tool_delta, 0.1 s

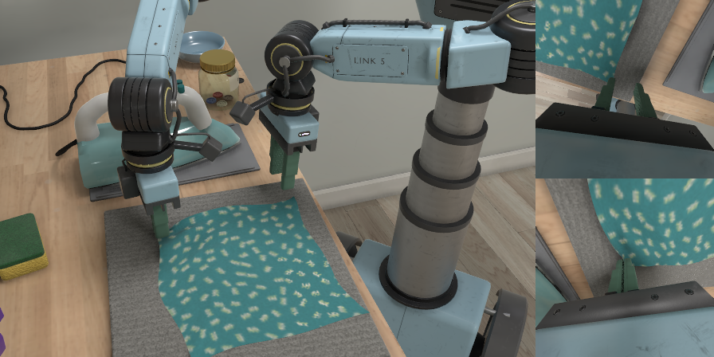R -158 591 614, 0 100 -4, 38 -4 -93, 1. L 24 567 711, -7 100 -7, -38 4 92, 34. Camera 618, 0 63 78, 100 0 0

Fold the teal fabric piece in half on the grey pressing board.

R499500503500500500499 L506494498500501500500
